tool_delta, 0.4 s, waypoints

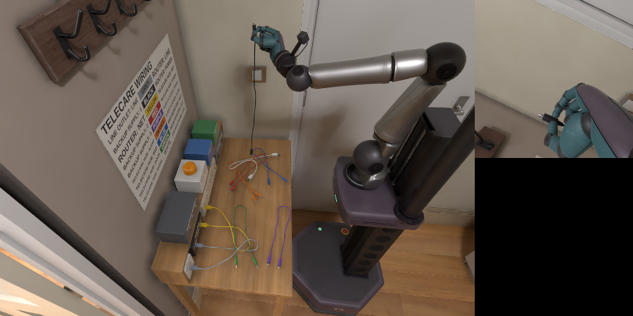R 27 350 887, -87 -28 40, 41 0 91, 1, tips 18 35 106, 19 56 108, 7 45 63, -10 43 55, -22 42 50. Base. Camera 1845, -5 73 68, 100 6 0

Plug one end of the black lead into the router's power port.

R500500500500500500499t500505498i501494497m500500500r499500500l500500500 B500500500
